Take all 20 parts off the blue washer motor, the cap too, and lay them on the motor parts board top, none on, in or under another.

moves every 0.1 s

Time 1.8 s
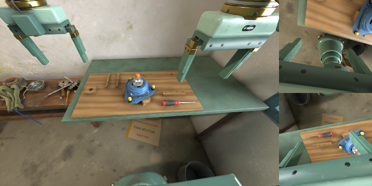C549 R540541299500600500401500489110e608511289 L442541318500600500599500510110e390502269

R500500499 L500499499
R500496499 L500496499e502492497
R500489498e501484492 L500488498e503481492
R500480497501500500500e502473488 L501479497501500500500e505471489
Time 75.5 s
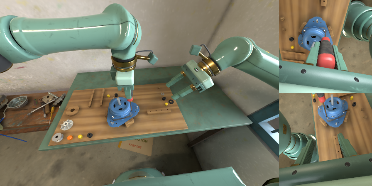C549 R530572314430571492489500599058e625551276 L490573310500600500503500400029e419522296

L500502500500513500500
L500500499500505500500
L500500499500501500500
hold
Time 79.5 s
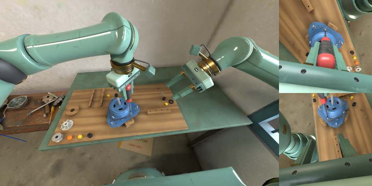C549 R530572314430571492489500599058e625551276 L488576311500600500433500426029e417531297

L500500500500558500500e505525503
L501500500500557500500
L501500500501558501500
L501499500500558501500e504510501
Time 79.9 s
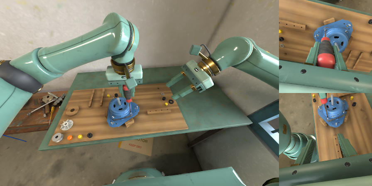C549 R530572314430571492489500599058e625551276 L489576311500600500400500503029e420541298

L501499500500557500500e501503500
L501499500500557500500e500500500
L500500499500557500500e501501500
L501500499500557500500e501500500
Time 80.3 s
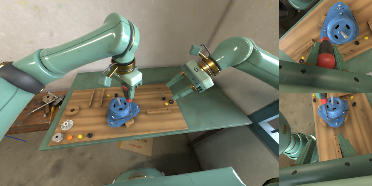C549 R530572314430571492489500599058e625551276 L489576312500600500436500577029e420542298

L501499499500558500500e500500500
L500499499500557500500e502499501
L500499499500557501500
L500500499500553501500
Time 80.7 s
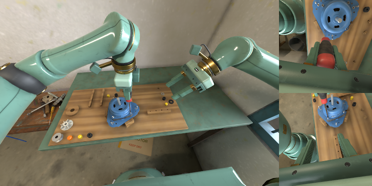C549 R530572314430571492489500599058e625551276 L489576311500600500515500599029e421543298

L501500498499534500500
L500500499499513500500
hold
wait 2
L500500499
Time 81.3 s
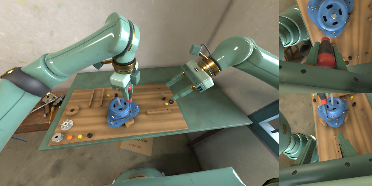C549 R530572314430571492489500599058e625551276 L489576311500600499535501594029e422546298

L500502499
L500505499
L500507499500499500500
L500506499500493500500
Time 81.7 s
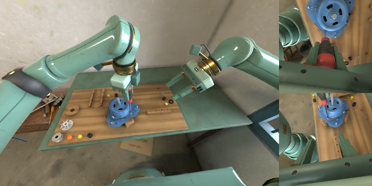C549 R530572314430571492489500599058e625551276 L489577311500600500535500594029e422547298

L500505500500484500500
L499503500499468500500
L499502500500452500500
L499501499500445500500
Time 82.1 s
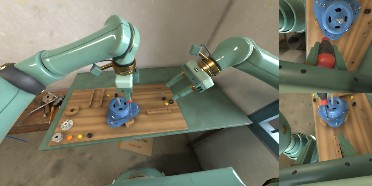C549 R530572314430571492489500599058e625551276 L489577311500600500491500600029e420542298

L498501499500443500500
L498501499499442500500
L499501499499443500500
L499501499499444500500
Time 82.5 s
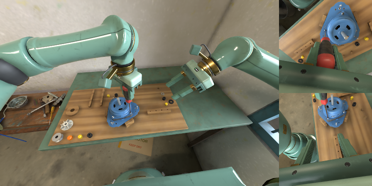C549 R530572314430571492489500599058e625551276 L489577312501600501426500568029e417531297

L499501498499443500500
L499501498499443500500
L500501498499444500500
L500501498499444500500
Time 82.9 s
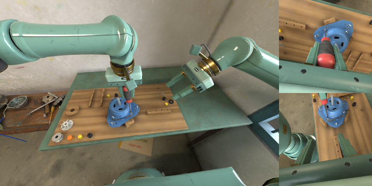C549 R530572314430571492489500599058e625551276 L488577311501600501402501480029e417520295

L500501498499443500500
L501501498499443500500
L501501498499444500500
L501501498499444499500
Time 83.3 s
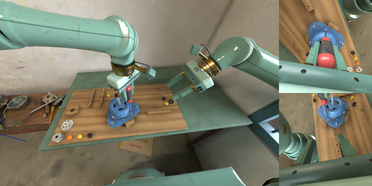C549 R530572314430571492489500599058e625551276 L488577311500600501450501414029e419510292

L501501498499444499500
L501501499499444499500
L501501499499444499500
L501501499499444499500
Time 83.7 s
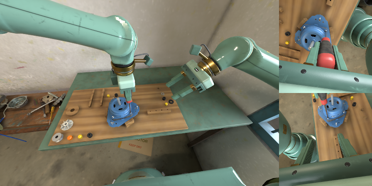C549 R530572314430571492489500599058e625551276 L489577311500600501530501405029e423500288

L501501498499444499500
L501500498499444500500
L501501498499444500500
L501501499499444499500
